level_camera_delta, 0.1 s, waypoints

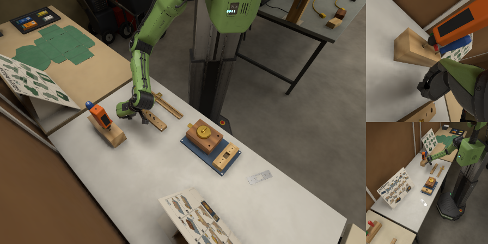R -261 753 527, -3 91 41, -100 0 -8, 16, tips 15 32 124, 23 63 125, 7 63 125, -10 41 60. Base. Camera 806, 0 84 54, 100 -1 0

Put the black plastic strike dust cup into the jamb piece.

R512482491503483496485t501507498i500497499m500496499r500500500 B500500499
